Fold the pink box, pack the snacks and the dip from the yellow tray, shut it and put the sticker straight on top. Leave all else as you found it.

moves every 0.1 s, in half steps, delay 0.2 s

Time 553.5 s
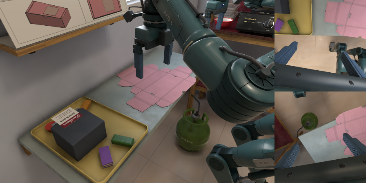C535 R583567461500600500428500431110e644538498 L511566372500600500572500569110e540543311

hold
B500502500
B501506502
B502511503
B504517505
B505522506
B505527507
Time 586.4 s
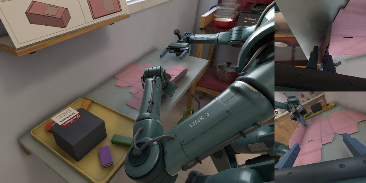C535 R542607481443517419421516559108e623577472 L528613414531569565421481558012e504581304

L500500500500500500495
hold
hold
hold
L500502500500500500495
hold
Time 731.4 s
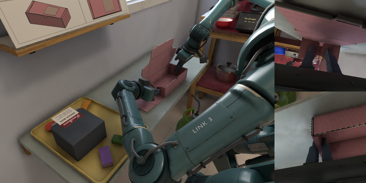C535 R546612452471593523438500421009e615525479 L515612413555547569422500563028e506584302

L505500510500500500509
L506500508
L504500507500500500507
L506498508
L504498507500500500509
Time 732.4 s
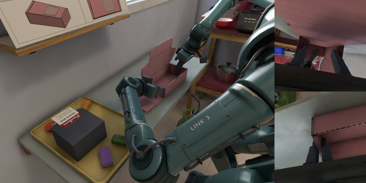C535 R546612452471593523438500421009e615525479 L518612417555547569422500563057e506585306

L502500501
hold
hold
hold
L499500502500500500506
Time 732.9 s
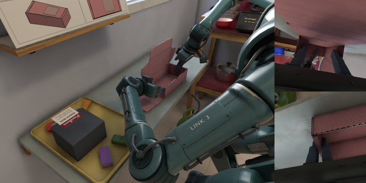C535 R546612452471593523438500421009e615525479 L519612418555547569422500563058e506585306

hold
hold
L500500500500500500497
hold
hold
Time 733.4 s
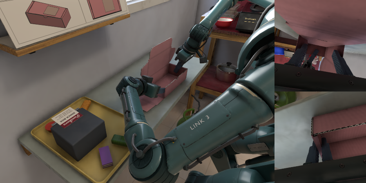C535 R546612452471593523438500421009e615525479 L519612418555547569422500563063e506585307

hold
L497500497
L492500491502500501497
L488500486
L485500481503502503496
L484498478
L482498476503502503496
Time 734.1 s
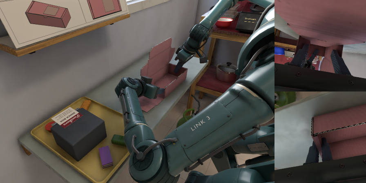C535 R546612452470593523438500421009e615525479 L517612416555547569422499563057e506585305

R500500500500500500500 L483498474503502503500
L483498474503504505495
L484498476503504505500
L486496479502506507496e496482486
L486494477503508511500
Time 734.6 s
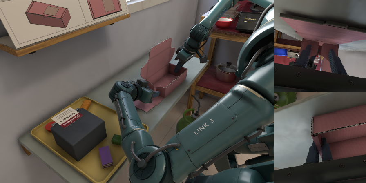C535 R546612452470593523438500421009e615525479 L513612410555547569424495565044e506583300

L486490477503510518495
L486486477506514523500
L485482474506516527495
L485482473506518529500
L488482471505520531495
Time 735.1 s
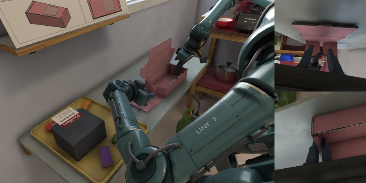C535 R546612452471593523438500421009e615525479 L509609404554552566431483570035e505578296

L487486473507520531500
L487488475508520530496
L487492475506518529500
L488496478506518527495
L488502478505520525500
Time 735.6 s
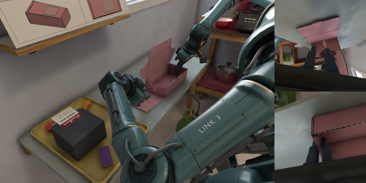C535 R546612452470593523438500421009e615525479 L506605397550562561449464578021e503573292

L487504475506522523495
L487504475506522523500
L487506473506522523497
L487504475505522525500
L488504478505524525495
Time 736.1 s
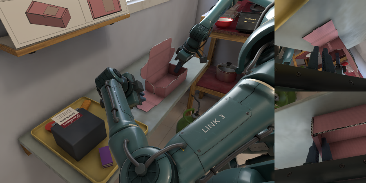C535 R546612452470593523438500421009e615525479 L502605390545570555478449583011e503569288

L489504480506524523500
R500500500498500501500 L493504481506522521500
L496506484505520518500
R500500500497500503500 L499506489505520516500
R499500502497500503500 L499508496509520513500
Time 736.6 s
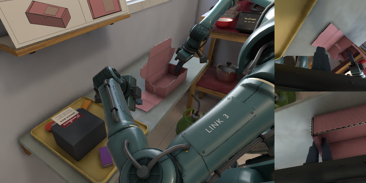C535 R546612452470593522438499421009e615525480 L500606384540576550507443582000e504566285

R499500502497500503500 L500510500510520514500
R500498500497500503500 L502514501510520514500
R501498498495500503500 L502516501509520513500
R500498500495500503500 L500518500509520511500
R500500500497500503500 L500518500509518511500
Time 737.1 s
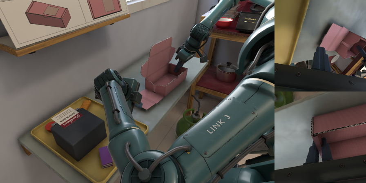C535 R546612452468593520438496421009e617525480 L500608383539578549528439575000e504567285

R500500500497500503500 L502518501509516511500
R502500501 L502514501506512508500
L501510502505508506500
R500500500499500502500 L499506502503506503500
hold
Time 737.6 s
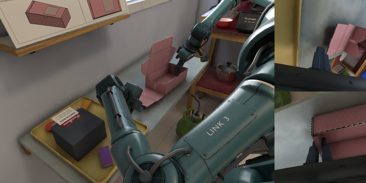C535 R546612453466593517438492422009e620526481 L500613383539578549546438563000e505569285

hold
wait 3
L501498498
hold
hold
hold
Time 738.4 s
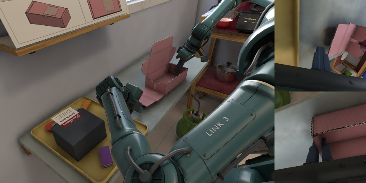C535 R546612453465592517438491422009e620526481 L500614383539578549549437561000e505569285

L501502502
L505504506501500498500
L506506508503500497500
L505508510503500497500
L505504510503500497500
L507502511
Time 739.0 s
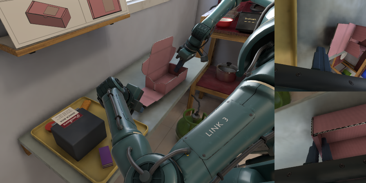C535 R546612453465592517438491422009e620526481 L501614384540577550548436560000e505570286

L508498509502500499500
L508496509502500499500
L508496509502500499500
R500500500501500498500 L506496508
R499500498501500498500 L506492506
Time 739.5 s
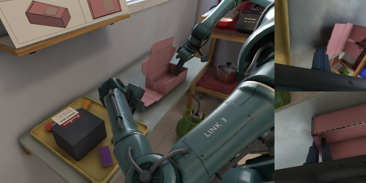C535 R546612453465592517439491422009e620526481 L503615386541575552547434559000e505572287

R497500495502500499500 L506488506
R497500497503500497500 L506484506
R499502498505500497500 L504480507
R499502498505500497500 L504480507
R499502498505500497500 L504480507
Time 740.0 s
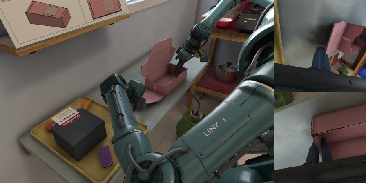C535 R546612452468593519438495421009e618525481 L504612388542575552547433558000e505572288

R499504498503500497500 L506480508
R500504500503500497500 L508478509
L511476512
L512474516
L513474519498500501500
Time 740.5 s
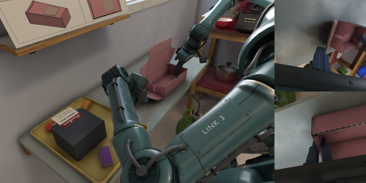C535 R545612452470593522438499421009e615525480 L506606390542575552547434558000e504571289

L513476519
L516478517497500503500
L516480517497500503500
L515482519492500506500
L515484519489500509500
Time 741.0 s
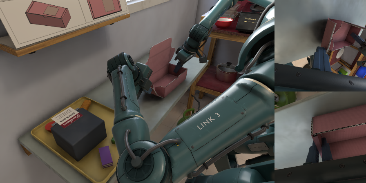C535 R545612452471593522438499422009e615525479 L509599394540577550548436560000e502571293

L515484519488500511500
L516486517486500510500
L516490517486500510500
L515492519486500510500
L515492519486500510500
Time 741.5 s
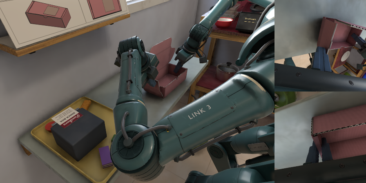C535 R545612452471593522438499421009e615525479 L514595399533585542553447566000e498571303

L515494519486500510500
L515494519486500510500
L516496517486500510500
L512496514489500509500
L508498509494500506500
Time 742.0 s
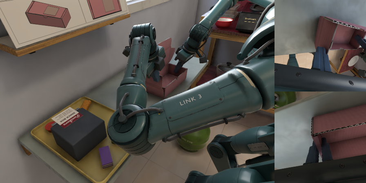C535 R545612452471593522438499421009e615525479 L517594404525591532557459571000e495569316

hold
hold
hold
L503500505500500500514
L504502507498500499509
L507504511498500501500
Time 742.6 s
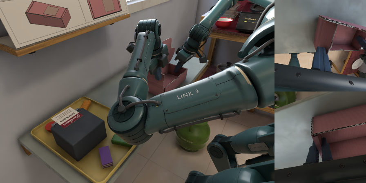C535 R545612452471593522438499421009e615525479 L519593406521594527559466573000e495569321

L509506511497500503507
L509508511
L509510513498500501510
L507512511498500501500
L506512508498500501508
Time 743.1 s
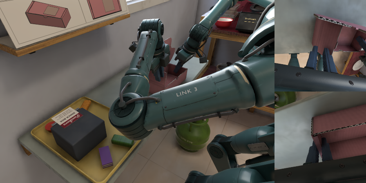C535 R545612452471593522438499421009e615525479 L521594408519595525559468574015e495569325

R500502500 L505514506498500501500
L503514505498500501508
L503516503497500503500
L504516501497500503509
L502516501
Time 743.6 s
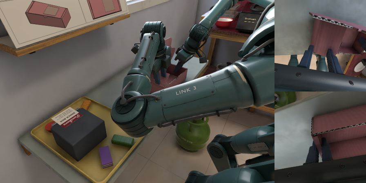C535 R546612452471593523438500422009e615525479 L522598410518596523560471575038e496570328

L500516500498500501507
L498518499
L499516498497500503500
L499516498497500503500
L498514499496500505500
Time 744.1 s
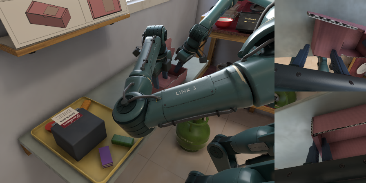C535 R545612452471593523438500422009e615525479 L522602411516597521560474575053e497571329

L498514501496500507500
L497512503498500508503
L497512503499500510500
L499510504499500510497
L499508504500500508500e496494505
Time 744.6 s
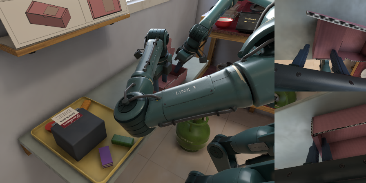C535 R545612452471593523438500422009e615525479 L522605410512598518561479576053e497572330

L499506502
L498504499501500502500
hold
hold
L498504501499498504497
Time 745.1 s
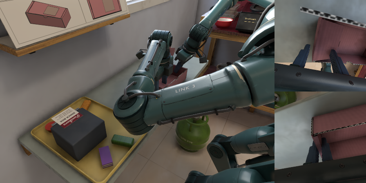C535 R545612452471593523438500422009e615525479 L522607411506598518563482576051e497571331

L497506503500498506493
L494506505501500511500
L492508506502500515494
L489510507502498520500
L487510509504498520495
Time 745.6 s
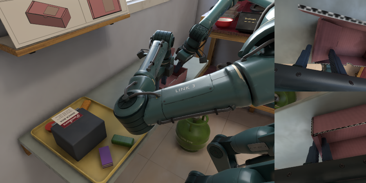C535 R545612452471593522438500422009e615525479 L522608412501598519563484576044e497571332

L487510509504498520500
L487508509504498520495
L488508507505498518500
L487506509507498519497
L488504507507498519500
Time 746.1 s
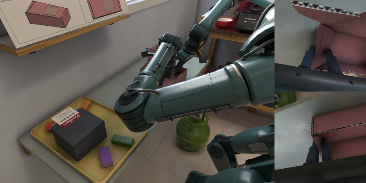C535 R545612452471593523438499422009e615525479 L519610414486597522564492576030e497572334

L488504507507498517496
L486504506507498517500
L485504508507498517496
L485506508507498517500
L485508508510498516496
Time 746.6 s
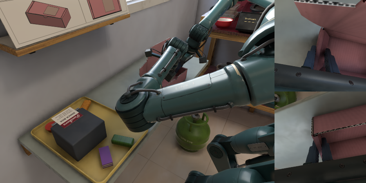C535 R545612452471593523437500422009e615525479 L516611416469591528563498577023e498572334

L486510506510498516500
L482512505510498516494
L482514505510498516500
L479516506511496518492
L477520506509496517500
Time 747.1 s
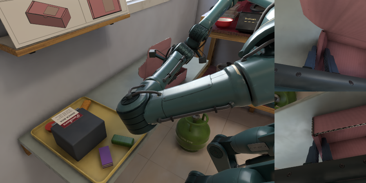C535 R545612452471593523436500423009e614525479 L514610417457583536564499577019e498573333

L480522502508496515491
L481524501505496512500e501504496
L485524502501496509494
hold
L490516499498494501495
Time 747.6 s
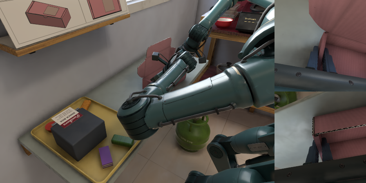C535 R545612453472593524436500424009e614525479 L511611418448573545564498577011e498575330

L490516499498494499495
L490516499498494499495
hold
hold
hold
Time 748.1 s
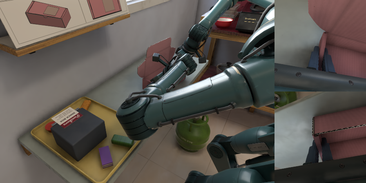C535 R545612453472593524436500423009e614525479 L511611418447571546565499576009e498574330

hold
hold
L499502502500500500500
hold
L498502501
hold
L500500500500500500500
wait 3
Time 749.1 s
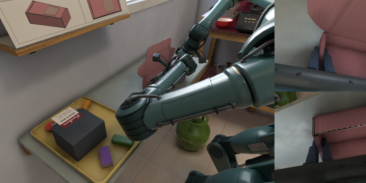C535 R545612453471593524436500423009e614525479 L511611418448571547566499575009e498574329

L500500500
hold
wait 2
L499500502500500500506
hold
hold
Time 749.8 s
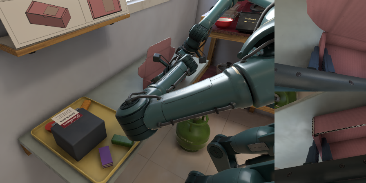C535 R545612453471593524436500423009e614525479 L512611418447571547566499575009e498574329

hold
L499500502500500500515
L499500502500500500503
hold
L499500502500500500496
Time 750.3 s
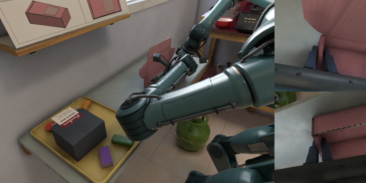C535 R545612452471593523438500422009e615525479 L512611418447571547566500575022e498574329

L497504503500500500505
L492512506
L491516503
L495510503
L498506501
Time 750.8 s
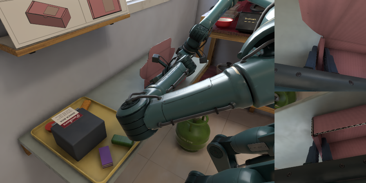C535 R546612452471593523438500422009e615525479 L510613419447571547566500575017e498575329

L497504503501498498500
L497506503499496498500
L497506503498496499500
L497506503500496500500
L495506503500496500500
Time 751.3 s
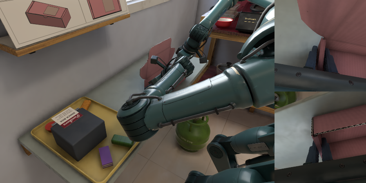C535 R546612452471593523438500422009e615525479 L509615419447572545565499576017e498575330

hold
L497506503
hold
hold
L498504501500498500500
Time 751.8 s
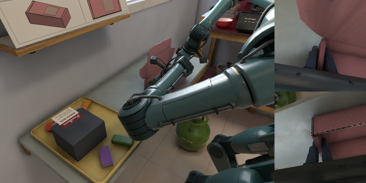C535 R546612452471593523438500422009e615525479 L509615420446572544563500578017e499576331

hold
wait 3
L498504501501500502500
hold
L499506502501500502500
L500506500503500503500
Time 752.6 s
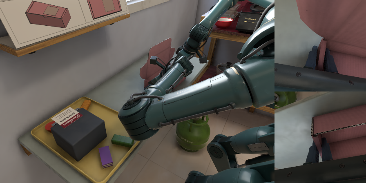C535 R546612452471593523438500422009e615525479 L509615420446572544562499578017e499576331

L500508500503500505500
L500510500503500505500
L501512498
L501514498503500505500
hold
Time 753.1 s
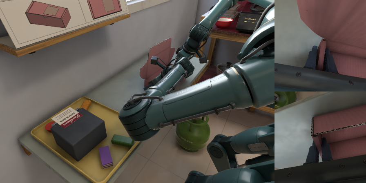C535 R546612452471593523438500422009e615525479 L508615420444570545562500578017e499577331

hold
hold
L501514498503500505500
hold
hold
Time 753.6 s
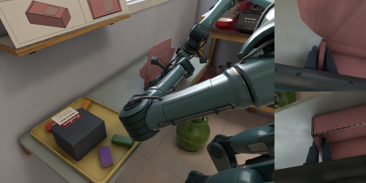C535 R546612452471593523438500422009e615525479 L508615420444569545562500578017e499577331

L501514496
L501512496
L504506495
L504502495
L504496495
R499502502500500500514 L502492494501500502500
L502486494
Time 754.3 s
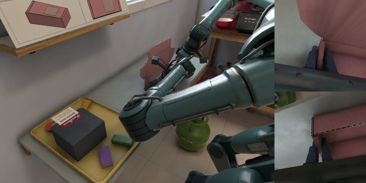C535 R545612452471593523438500421009e615525479 L509615420443569545562500578017e499577331

R499502502500500500505 L504480495500500500500
R500500500 L508476494e493486502
R500500500500500500503 L511474493499500498500
L514472490497502495500
R500500500 L516468488495502494500
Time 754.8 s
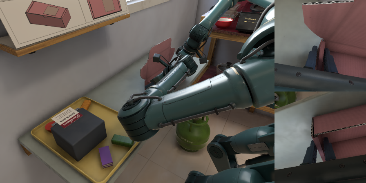C535 R545613452471593523438500421018e615525479 L510611418443569545562500578017e499575330

R502496499 L519466485495500494500
R505490497 L522466484494500494500
R506484495 L520472483494500494500
R508478494 L517476484494500494500
R509474492 L513484483494500494500
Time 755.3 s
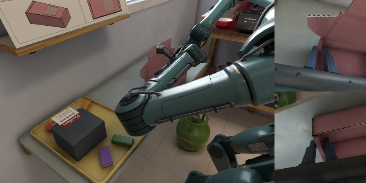C535 R546612452471593523438500421022e615525480 L515602414447573543563500578017e497572332

R509472492 L508490480494498492505
R509472492 L500494473492496491500
R509472492 L492494466491496489508
R506472494 L483494459491494489500e488484465
R506476495 L476494455491494489506
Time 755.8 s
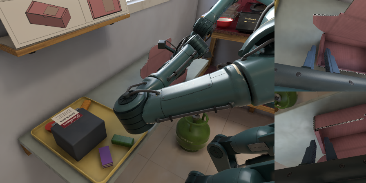C535 R548605450471593523438500421022e618521480 L517598409452579538562500578022e497571331

R506484500 L471494450491492487500
R505488504496502499505 L467496444490490486506
R506490508492504500500 L466498441490490486500
R509488513487506500500 L466498440491490487505
R512490516481510501500 L466498440491490487500
